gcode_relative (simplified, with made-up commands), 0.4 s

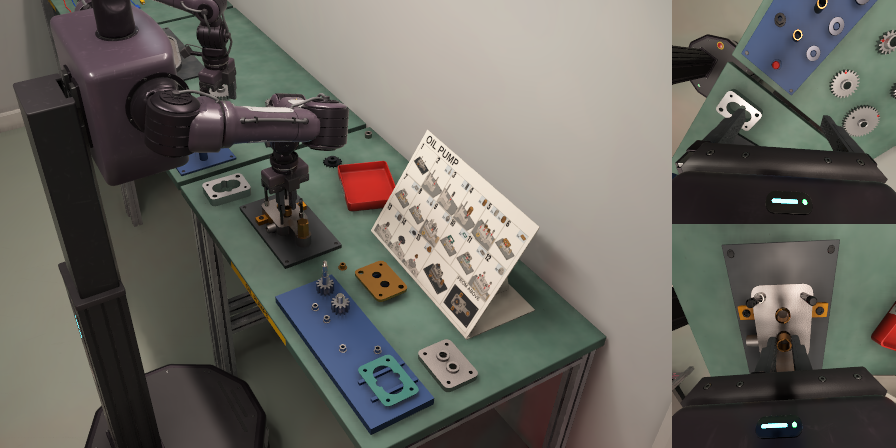R 394 6 48, 0 0 -100, 100 6 0, 21. L 370 354 171, 0 0 -100, 81 58 0, 110. Base. Camera -247 -1406 1256, 37 68 -63, 87 -49 0

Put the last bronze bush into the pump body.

T1 G91 G1 X-0.4 Y0.9 Z-9.9 A0.0 B0.0 C0.0 S0.0
